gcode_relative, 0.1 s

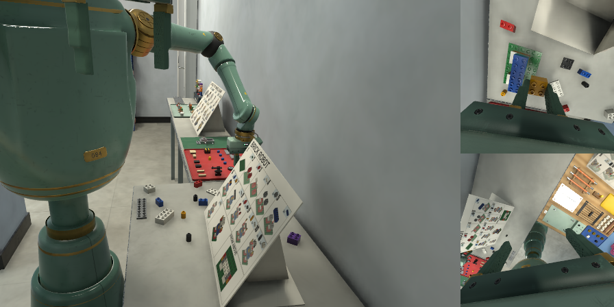R 451 -147 528, 0 0 -100, 0 -100 0, 110. L 251 505 112, 0 -1 -100, -66 -76 0, 31. Base. Camera 797 -432 567, -51 79 -34, 83 55 6

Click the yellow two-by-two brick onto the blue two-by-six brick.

T2 G91 G1 X7.2 Y12.9 Z-4.1 A0.2 B-0.2 C-0.9 S20.5
